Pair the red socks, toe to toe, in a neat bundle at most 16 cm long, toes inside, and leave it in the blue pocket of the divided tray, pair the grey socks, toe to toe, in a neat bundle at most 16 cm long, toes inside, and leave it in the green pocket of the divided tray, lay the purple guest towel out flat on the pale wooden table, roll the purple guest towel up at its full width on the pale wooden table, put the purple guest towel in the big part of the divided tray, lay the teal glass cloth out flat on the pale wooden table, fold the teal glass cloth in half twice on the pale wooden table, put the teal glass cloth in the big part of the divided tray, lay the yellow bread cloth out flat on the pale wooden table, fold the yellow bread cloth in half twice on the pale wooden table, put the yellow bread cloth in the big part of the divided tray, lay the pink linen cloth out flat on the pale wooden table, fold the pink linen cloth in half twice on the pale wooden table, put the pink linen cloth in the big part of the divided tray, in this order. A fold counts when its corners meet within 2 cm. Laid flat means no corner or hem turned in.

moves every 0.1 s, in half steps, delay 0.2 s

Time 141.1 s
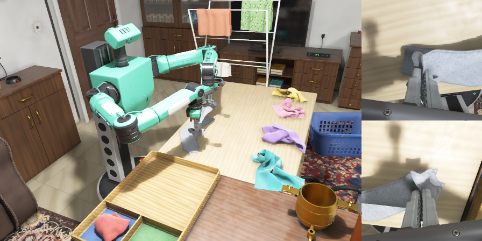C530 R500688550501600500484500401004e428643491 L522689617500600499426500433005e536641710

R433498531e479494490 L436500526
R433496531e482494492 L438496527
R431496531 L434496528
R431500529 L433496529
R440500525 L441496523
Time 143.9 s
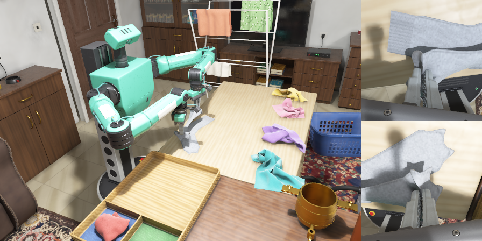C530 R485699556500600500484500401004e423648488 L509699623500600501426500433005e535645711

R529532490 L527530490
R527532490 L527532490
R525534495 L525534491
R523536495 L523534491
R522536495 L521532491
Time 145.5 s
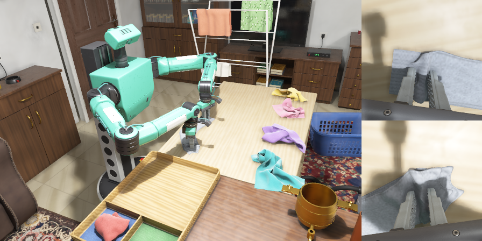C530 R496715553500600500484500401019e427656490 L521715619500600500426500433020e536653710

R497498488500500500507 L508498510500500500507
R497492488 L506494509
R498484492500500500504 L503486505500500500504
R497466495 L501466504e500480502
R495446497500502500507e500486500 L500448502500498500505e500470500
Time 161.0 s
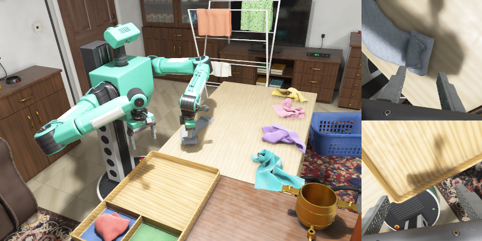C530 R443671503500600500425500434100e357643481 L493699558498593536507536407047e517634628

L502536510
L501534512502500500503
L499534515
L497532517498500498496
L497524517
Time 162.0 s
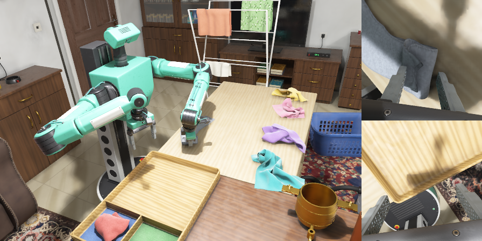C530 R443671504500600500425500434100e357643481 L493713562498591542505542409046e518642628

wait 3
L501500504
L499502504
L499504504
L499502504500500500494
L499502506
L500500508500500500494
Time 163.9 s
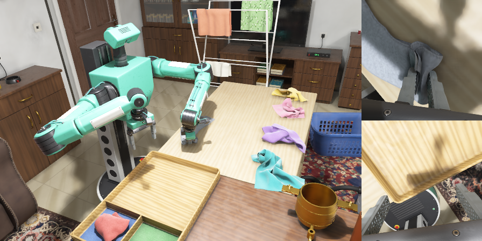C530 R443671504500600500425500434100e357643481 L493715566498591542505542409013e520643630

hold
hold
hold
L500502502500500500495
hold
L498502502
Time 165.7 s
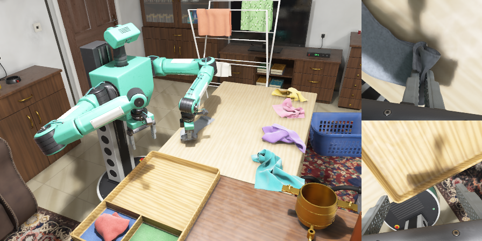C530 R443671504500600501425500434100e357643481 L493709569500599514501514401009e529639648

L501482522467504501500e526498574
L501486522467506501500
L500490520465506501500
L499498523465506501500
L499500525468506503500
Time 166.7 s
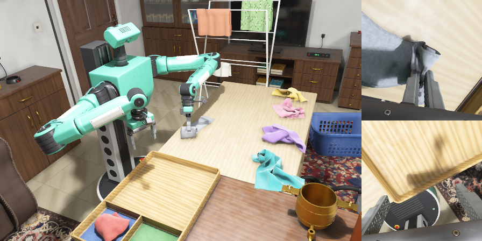C530 R443671504500600501425500434100e357643481 L493705579496590458493457410008e538648687

L499520523468504503500
L498520519474502503500
L497518515480502502500
hold
L499502504
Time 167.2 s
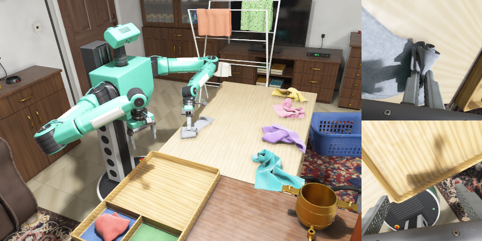C530 R443671504500600500425500434100e357643481 L493710584493576436491435424008e537659704

hold
hold
L500498502498500500500
hold
L498498502498500500515
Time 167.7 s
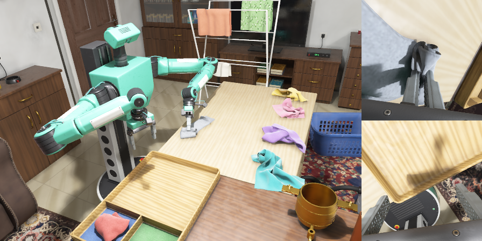C530 R443671504500600500425500434100e357643481 L493711585492574434491433426008e536660705

L499496504500500500508
L499494506500500498511
L501490516
L501486524498500500505
L502480528500500500500
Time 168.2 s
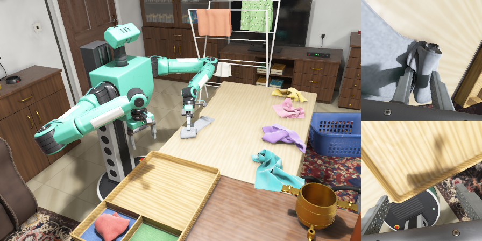C530 R443671504500600501425500434100e357643481 L493710586493574433491433426027e536660707

L502478526506500499507
L501468522516500499500e505448493
Re504500499 L501456516528500496507e510428469
L501452512534500495500e508424451
Re500494500 L498452511534500497503e507430445
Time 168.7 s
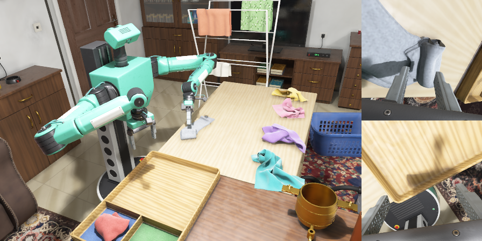C530 R443671504500600500425500434100e357644481 L494703592494581441490441420045e536650708

L495464507536502496500e505440440
L494466499534502495504e501442428
L490478490534502495500e499450416
L488474480534502495503
L484476471536502494500
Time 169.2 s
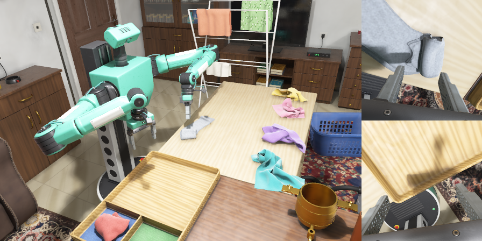C530 R443671504500600500425500434100e357644481 L493694592497595468487468406052e537634692

L480482465534502497503
L478484456534502497500
L476488454532502495500
L477492458525502495500
L483496469518502496500
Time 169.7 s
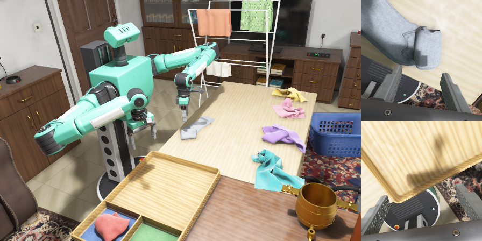C530 R443671504500600500425500434100e357643481 L488689582500600499485499401058e532625664

L490498484510500498500
L495498497504500499505
hold
L500498502
L500498502498500500497
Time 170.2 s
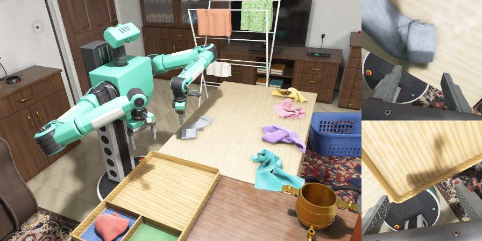C530 R443671504500600500425500434100e357643481 L486689577502600508484508402063e529623654

hold
hold
hold
L503508493506498499500
L507516486512494499496
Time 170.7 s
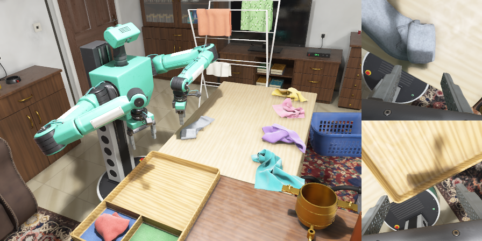C530 R443671504500600500425500434100e357643481 L486689577502600508484508402060e529623655

L514524481520492498500
L520528479526490497497
L517532482528490498500e473514438
L514532487528490498500
L509530494528490496500
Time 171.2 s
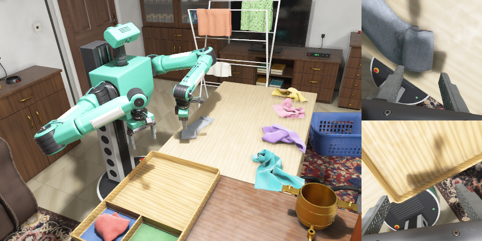C530 R443671503500600500425500434100e357643481 L490696572502596526492526404053e524626642

L504528501524490497500
L499530504516494499500
L497528507506498499497
L498530511
L499528513
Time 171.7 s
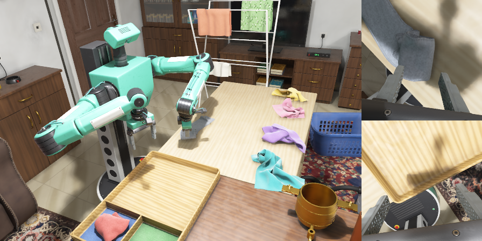C530 R443671503500600500425500434100e357643481 L491704571501590543498543410050e520632633

L499528515
L501526516
L499522516
L497516515
hold
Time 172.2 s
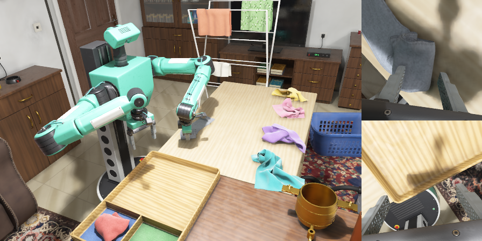C530 R443671504500600500425500434100e357643481 L491711575501590543498543410050e522636635

hold
L500498502
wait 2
L498500502
L499502504
L499502504
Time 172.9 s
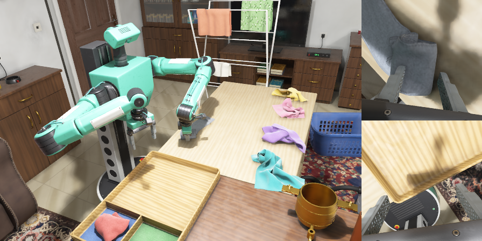C530 R443671504500600500425500434100e357643481 L491712575501590543498543410050e522636636

L499502504500500500494
L499504506
L500504508500500500490
L500504510
L498504511498500500492
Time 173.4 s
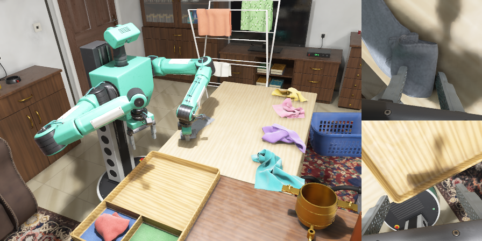C530 R443671504500600500425500434100e357643481 L491714576501590543498543410039e523637636

L498506511
L500506510500498500496
L500506510
L500504510500500500493
L501504512
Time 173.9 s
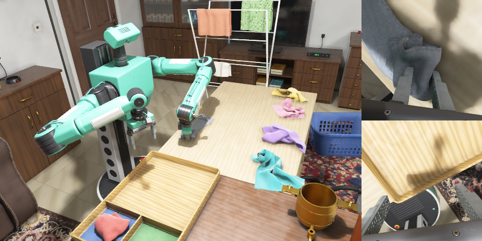C530 R443671503500600500425500434100e357643481 L491715578501591542499542409027e524637638

L500502510500500500495
L498502509
L498500509500500500494
L500500508
L500502508500500500497
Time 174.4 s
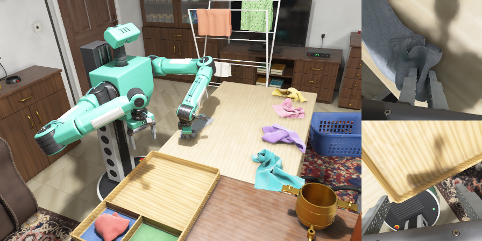C530 R443671504500600500425500434100e357643481 L491715580501591542499542409010e524637639

hold
hold
L500500502
hold
L500502502
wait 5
L499502504
hold
hold
hold
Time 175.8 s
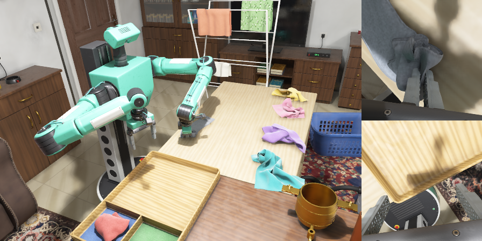C530 R443671504500600500425500434100e357643481 L491715580501591542499542409007e525637639

hold
hold
hold
hold
hold
L500502502
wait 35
L499492504494502499500
L499486504486506501500
L500478508478510503500
L502470510472512502500
L504468509470514502500
L502470510470514502500
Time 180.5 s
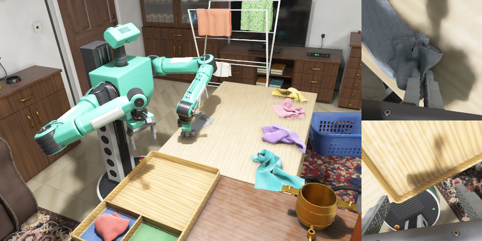C530 R443671504500600501425500434100e357643481 L491712581502595532494532406007e528634647

L503472514470514504500
L505474515471514506500
L508476519471514506500
L511478522471514506500
L511482524471514506500e518508584
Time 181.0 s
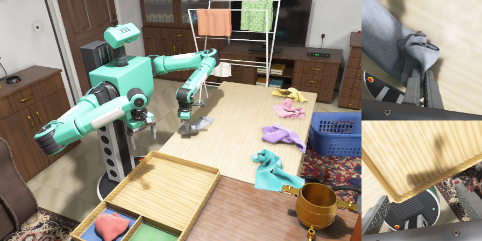C530 R443671504500600501425500434100e357643481 L492705584501600506481506402007e534633664

L511486524471514506500
L511492524471514508500
L511498524471514510500
L513504524472516512500
L511506524474516512500
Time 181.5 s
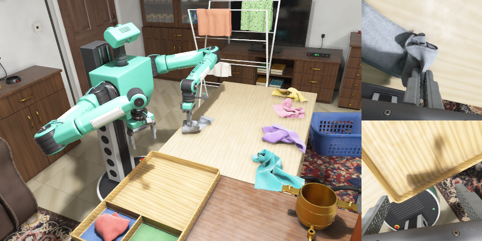C530 R443671504500600501425500434100e357643481 L495702590494598480469479407007e538638687

L512508526474516512500
L510508527473516510500
L512512526472514512500
L511514524474514514500
L511520524474512514500
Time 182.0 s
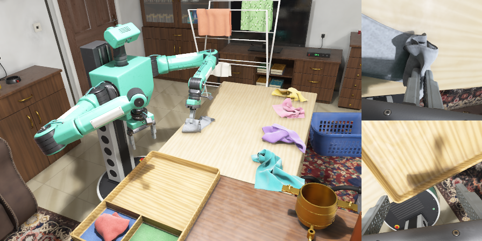C530 R443671504500600501425500434100e357643481 L498704596480589459460454421007e536649709

L509526525474512514500
L509524521480510512500
L507518515486506509500
L504510507e493508516
L501504504496500501500
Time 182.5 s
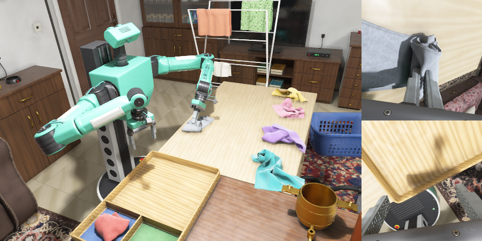C530 R443671504500600500425500434100e357643481 L501709601465576445459435436007e531660724

hold
hold
L498494502500500500510
L499490506502500500520
L505488513
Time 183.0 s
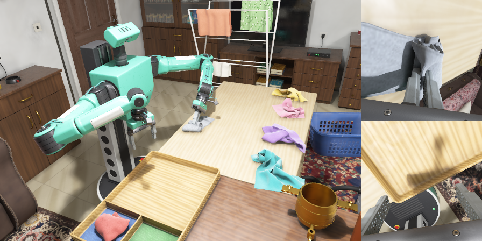C530 R443671504500600500425500434100e357643481 L502710602464574443460433438009e531660725

L510486520500500500505
L513486524502500500500
L511482524505502497507
L509468521514502491500
L507456515523500485507
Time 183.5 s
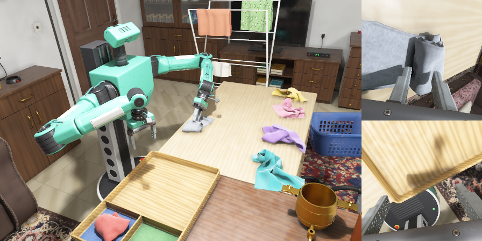C530 R443671504500600500425500434100e357643481 L504707606464575445459434437038e530658729

L506450511527500482500
L502452508529498482503
L497462503529498482500e518440443
L491470498529496482504
L484474493531496483500
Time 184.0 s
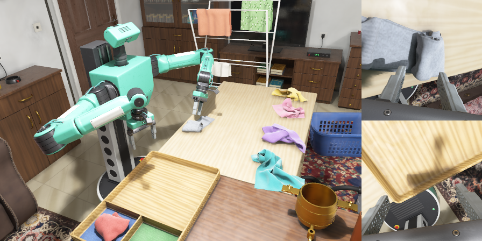C530 R443671504500600500425500434100e357643481 L506697609476589462452455425049e533645720

L477474489531496483503
L467476480529496484500
L458480474529496482503
L450484468529498482500
L445486465529498484500
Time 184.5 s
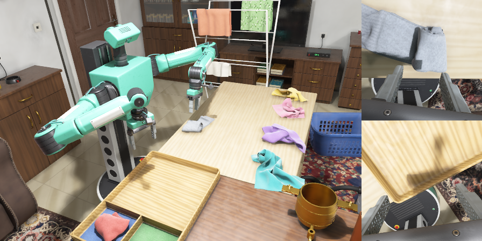C530 R443671504500600500425500434100e357643481 L500690605492599487450484415059e536630696

L453490471524496487500
L463494481516496490500e484468424
L482496494507500494500
L494498499502500498505
L500498502500500500500
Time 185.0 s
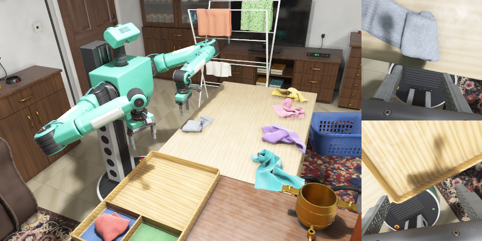C530 R443671503500600501425500434100e357643481 L489688598504600508452509413059e533621673

L498498502500500500497
L498498502
hold
hold
hold
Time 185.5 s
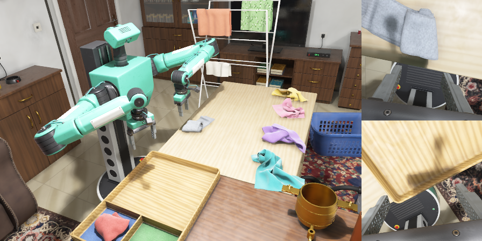C530 R443671504500600500425500434100e357643481 L488688597505600508452509413060e533621672

L505508495504496499500
L512516487509492496497
L518526480517488494507
L523530475523484491507
L521534475524482489500
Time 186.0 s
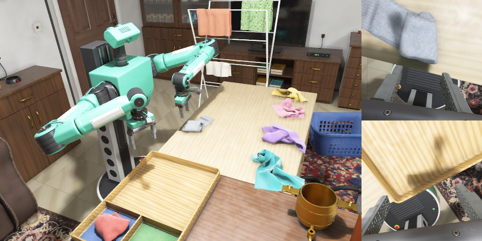C530 R443671504500600500425500434100e357643481 L491691595506599515457516411057e532621667

L516534478524480489508
L511534485524482489500
L509532492523484491500
L506532499513488493500
L503532503505494497500
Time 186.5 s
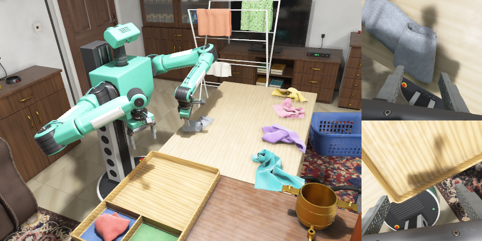C530 R443671503500600500425500434100e357643481 L495700589510592538474539412053e527625650

L502534508
L502532508
L503532514e504514501
L502532518e505512505
L502524518
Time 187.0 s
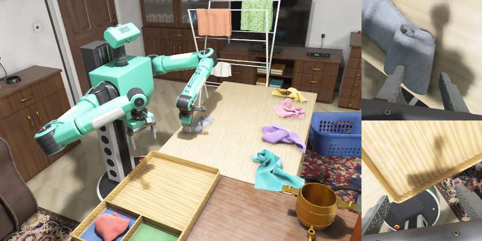C530 R443671504500600500425500434100e357643481 L496709591511591541477542412053e528629648

L499516516
hold
L499502504
hold
hold
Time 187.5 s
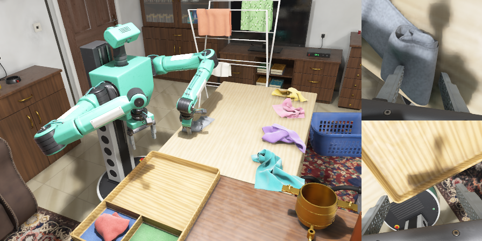C530 R443671504500600500425500434100e357643481 L496713593511591541476542412053e529631650

hold
L499500504
L499502504
hold
L501504504500500500493
L501504506
L502504510500500500494
L502502510
L500500508500500500490
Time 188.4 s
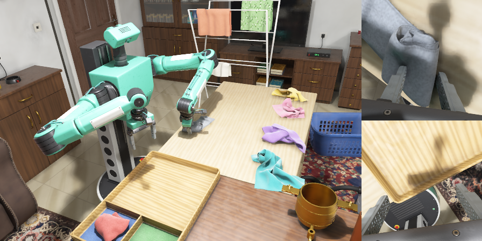C530 R443671504500600501425500434100e357643481 L496714594511591540476542412041e529631650

L500500508500500500490
L500502508500500500497
L502502508
L502502508500500500492
L502500510
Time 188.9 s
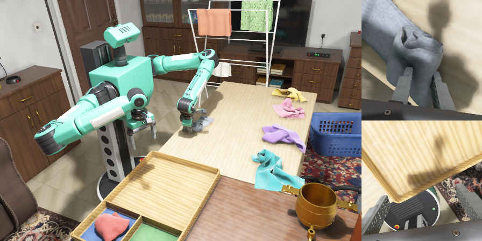C530 R443671504500600500425500434100e357643481 L497714595511591541476542412028e530631651

L502502510500500500494
L502502508
L499504506500500500493
L500504508
L501502506498500500494
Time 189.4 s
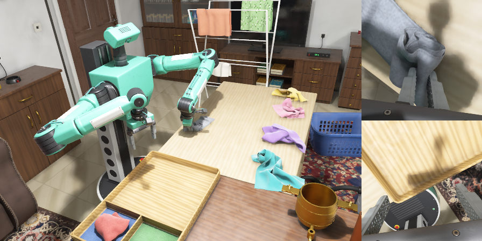C530 R443671504500600500425500434100e357643481 L497714597511591541476542413013e530631652

hold
hold
hold
L498502502500500500495
hold
hold
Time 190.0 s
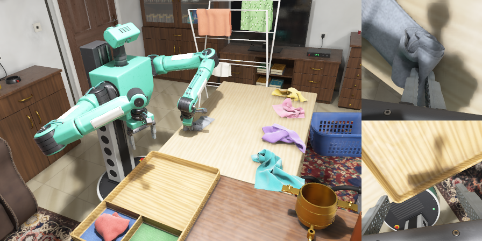C530 R443671504500600500425500434100e357643481 L497714597511591541476542413010e530631653

L500502502
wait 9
L500494502494502501500
L501486504486506503500
L504476507477510507500
L504466511473514508500
L507462513471514508500
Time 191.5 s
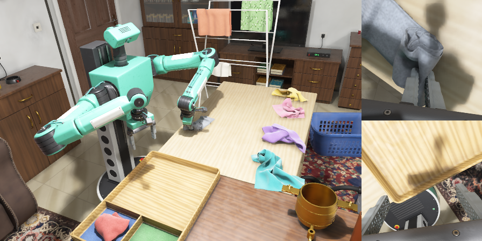C530 R443671503500600501425500434100e357643481 L497712597510593535473537411010e532630658

L509466514471514510500
L514470517472516512500
L515472521472516512500
L518472525474516514500
L522472526474516514500
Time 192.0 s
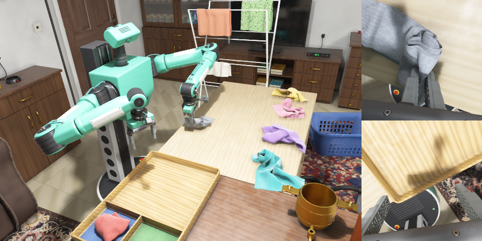C530 R443671504500600501425500434100e357643481 L500704601505599510459511409010e536629680

L524480528472516514500
L523488530472516514500e495526599
L525496531475516516500
L525500531477518517500
L527508531477518517500
